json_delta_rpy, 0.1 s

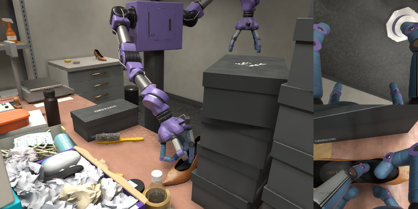R 873 -288 795, 55 27 -79, -39 -75 -53, 15, tips 0 -1 179, 34 0 132, 0 34 132, -34 0 132. L 444 406 1140, 0 0 -100, 0 -100 0, 195, tips 0 110 179, 110 0 179, 0 -110 179, -110 0 179. Camera 1465 -742 1297, -83 43 -35, 46 89 0

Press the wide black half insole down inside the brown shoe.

{"right": {"position": {"x": 0.8, "y": -2.8, "z": -1.8}, "rotation": {"roll": -0.7, "pitch": -0.5, "yaw": 0.0}, "grip": 0.07}}
